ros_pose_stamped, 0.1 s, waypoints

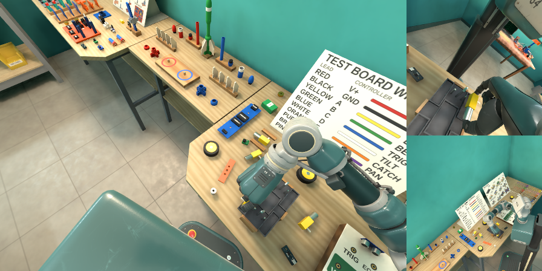R 277 -37 844, 2 -2 -100, -94 34 -2, 38, tips 15 12 124, 15 84 125, 6 45 62, -10 43 56, -22 42 51. Base. Head 28 58. Camera 113 30 1354, 46 25 -85, 48 -88 0
pose: {position: {x: 0.2771, y: -0.0370, z: 0.8439}, orientation: {x: -0.573, y: 0.820, z: -0.012, w: 0.003}}
gripper: {position: 0.0375}
thumb: {thumb_x: 0.0148, thumb_y: 0.0119, thumb_z: 0.1243}
index: {index_x: 0.0152, index_y: 0.0838, index_z: 0.1254}
middle: {middle_x: 0.0060, middle_y: 0.0450, middle_z: 0.0623}
ring: {ring_x: -0.0104, ring_y: 0.0432, ring_z: 0.0555}
little: {little_x: -0.0220, little_y: 0.0421, little_z: 0.0509}
base: {forward: 0.0000, left: 0.0000, turn_left: 0.000}
head: {pan: 0.496, tilt: 1.017}

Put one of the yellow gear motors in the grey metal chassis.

pose: {position: {x: 0.2744, y: -0.0362, z: 0.8419}, orientation: {x: -0.572, y: 0.820, z: -0.012, w: 0.003}}
gripper: {position: 0.0227}
thumb: {thumb_x: 0.0159, thumb_y: 0.0347, thumb_z: 0.1204}
index: {index_x: 0.0170, index_y: 0.0611, index_z: 0.1223}
ring: {ring_x: -0.0106, ring_y: 0.0435, ring_z: 0.0553}
little: {little_x: -0.0214, little_y: 0.0414, little_z: 0.0511}
base: {forward: -0.0001, left: 0.0001, turn_left: -0.001}
